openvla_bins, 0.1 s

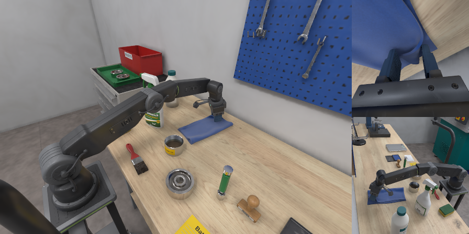R 218 -4 848, 20 71 67, -11 -67 74, 40. Camera 505, 0 -83 -56

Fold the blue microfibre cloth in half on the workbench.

127 124 123 124 120 125 109
